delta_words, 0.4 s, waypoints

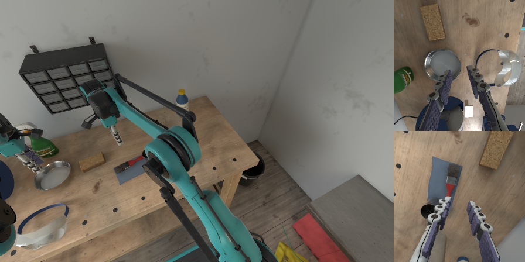R -357 616 521, 1 100 0, -61 1 79, 36. L -600 584 363, 0 100 0, 57 0 -82, 35. Camera 786, 0 74 68, 100 0 0

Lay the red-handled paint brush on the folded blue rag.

R left 3 up 5 tipaway 0 L right 0
